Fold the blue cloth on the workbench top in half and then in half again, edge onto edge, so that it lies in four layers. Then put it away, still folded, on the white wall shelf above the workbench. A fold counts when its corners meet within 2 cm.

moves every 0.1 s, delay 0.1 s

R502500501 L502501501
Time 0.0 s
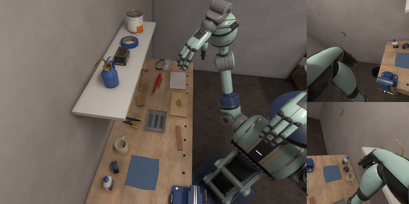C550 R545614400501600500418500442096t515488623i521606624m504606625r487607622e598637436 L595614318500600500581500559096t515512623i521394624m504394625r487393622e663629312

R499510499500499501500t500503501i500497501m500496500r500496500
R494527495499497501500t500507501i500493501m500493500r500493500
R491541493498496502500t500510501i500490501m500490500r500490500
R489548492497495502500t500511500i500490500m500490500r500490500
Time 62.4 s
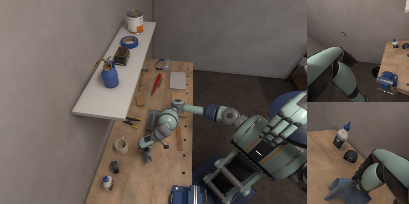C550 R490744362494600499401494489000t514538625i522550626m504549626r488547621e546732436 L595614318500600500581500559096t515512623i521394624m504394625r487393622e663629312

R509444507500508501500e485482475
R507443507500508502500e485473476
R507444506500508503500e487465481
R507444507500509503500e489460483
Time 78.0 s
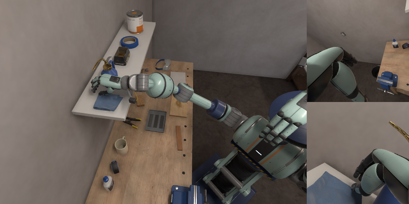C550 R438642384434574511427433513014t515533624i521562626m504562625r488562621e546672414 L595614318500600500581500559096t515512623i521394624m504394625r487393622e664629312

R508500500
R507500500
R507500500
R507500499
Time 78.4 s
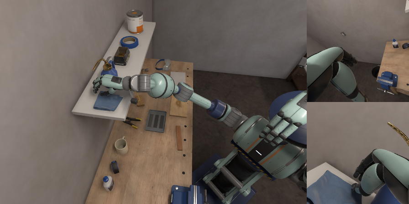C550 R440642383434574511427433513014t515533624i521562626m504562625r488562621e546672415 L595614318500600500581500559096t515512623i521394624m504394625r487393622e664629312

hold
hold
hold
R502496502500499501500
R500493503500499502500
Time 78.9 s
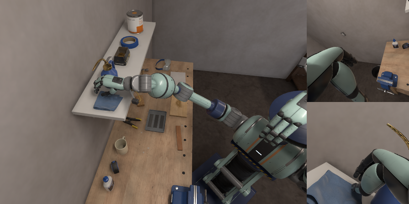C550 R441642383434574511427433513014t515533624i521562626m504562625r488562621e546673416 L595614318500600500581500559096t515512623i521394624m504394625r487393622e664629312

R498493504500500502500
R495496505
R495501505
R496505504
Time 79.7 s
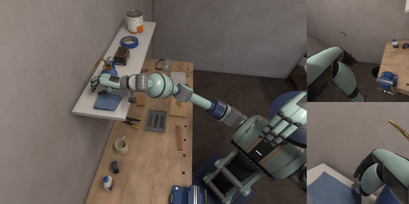C550 R437643385433573511428432513014t515533624i521562626m504562625r488562621e546673415 L595614318500600500581500559096t515512623i521394624m504394625r487393622e664629312

R506501500
R507500500
R507499500
R507499499
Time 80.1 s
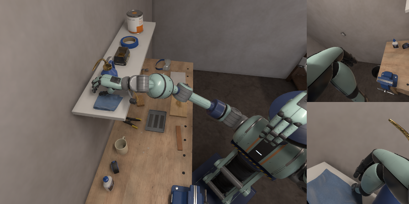C550 R438643385433573511428432513014t515533624i521562626m504562625r488562621e546674416 L595614318500600500581500559096t515512623i521394624m504394625r487393622e664629312

R507500500
R507500500
hold
hold
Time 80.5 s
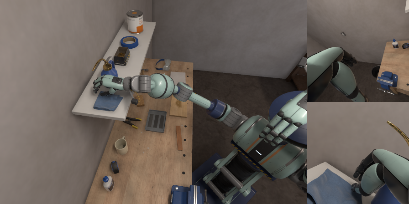C550 R440643384433573511428432513014t515533624i521562626m504562625r488562621e546674417 L595614318500600500581500559096t515512623i521394624m504394625r487393622e664629312

hold
R501497501
R500494503
R498494504
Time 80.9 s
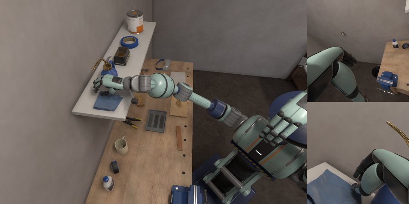C550 R439642385433573511428432513014t515533624i521562626m504562625r488562621e546673416 L595614318500600500581500559096t515512623i521394624m504394625r487393622e664629312

R496498504
R497503503
R499506503
R501505503
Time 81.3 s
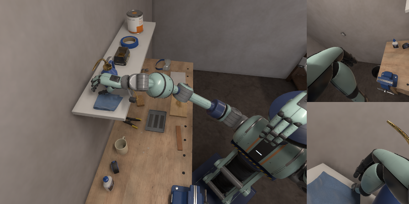C550 R437642386433573511428432513014t515533624i521562626m504562625r488562621e546673415 L595614318500600500581500559096t515512623i521394624m504394625r487393622e664629312

R502504501
R505502500
R507501500
hold
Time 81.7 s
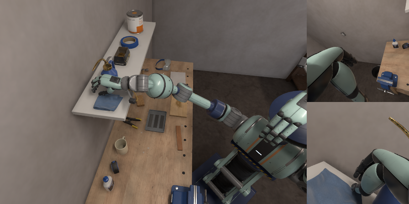C550 R438644385433573511428432513014t515533624i521562626m504562625r488562621e546674416 L595614318500600500581500559096t515512623i521394624m504394625r487393622e664629312

hold
hold
hold
R503500501e499496485
R504500501
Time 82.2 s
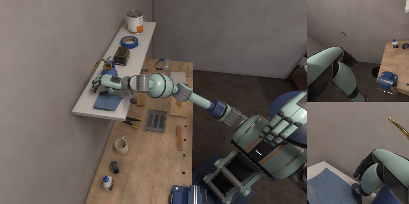C550 R438644385433573511428432513014t515533624i521562626m504562625r488562621e546674417 L595614318500600500581500559096t515512623i521394624m504394625r487393622e663629312

R506500501
R506501500
hold
R503500501
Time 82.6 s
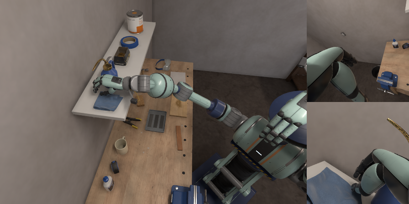C550 R439644385432573511428432513014t515533624i521562626m504562625r488562621e546674418 L595614318500600500581500559096t515512623i521394624m504394625r487393622e663629312

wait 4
R503499501
hold
hold
R503500501
hold
hold
R504493501500500499500
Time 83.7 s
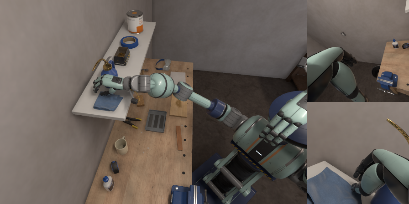C550 R439644385433573511428432513014t515533624i521562626m504562625r488562621e546674418 L595614318500600500581500559096t515512623i521394624m504394625r487393622e663629312

R506487500500500498500
R511486495499500495500
R516490491498500491500
R520493488498500489500
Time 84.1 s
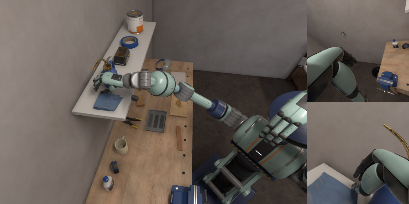C550 R442639383438578510423438514014t515533624i521562626m504562625r488562621e548668412 L595614318500600500581500559096t515512623i521394624m504394625r487393622e663629312

R520497489499500490500
R515500493499500494500
hold
R503501501500500499500
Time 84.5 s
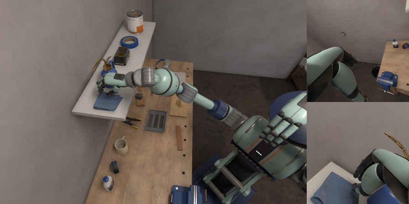C550 R447638379446584509418445514014t515533624i521562626m504562625r488562621e549665407 L595614318500600500581500559096t515512623i521394624m504394625r487393622e663629312

hold
hold
Rt508499501i500508500m500508500r500509500
Rt515498500i499509500m500509500r500511501
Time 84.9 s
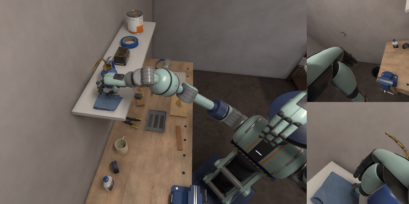C550 R447638379447584509417446514016t516532624i521563626m504563625r488564622e549664406 L595614318500600500581500559096t515512623i521394624m504394625r487393622e663629312

Rt514498500i499510500m500510500r500511501
Rt513499499i500512500m500511500r500512500
R504501502t511499499i501513500m500511500r500511499
Rt510500499i501513500m500512500r500509499
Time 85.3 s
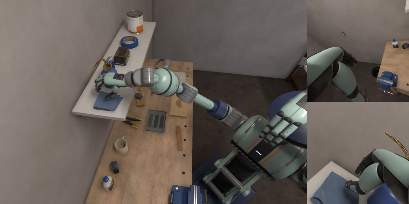C550 R447639380447584509417446514033t535530624i521579626m504578625r488580622e549664406 L595614318500600500581500559096t515512623i521394624m504394625r487393622e663629312

Rt510500498m500509500
Rt509500498
Rt509500498
Rt509500498
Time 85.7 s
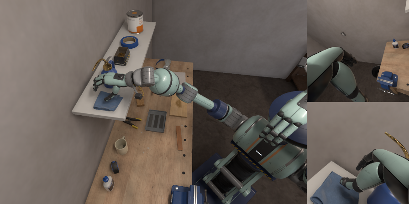C550 R447638380447584509417446514042t547530622i521587626m504587625r488584621e549665406 L595614318500600500581500559096t515512623i521394624m504394625r487393622e663629312

Rt509501497
Rt509501497
Rt509501496
Rt509501496
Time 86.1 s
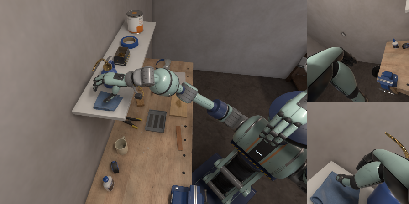C550 R447638380447584509417446514041t559531618i521587626m504587625r488584621e549665406 L595614318500600500581500559096t515512623i521394624m504394625r487393622e663629312

R503501501t508501496
Rt508501496
R503501501t508501495
Rt508502495
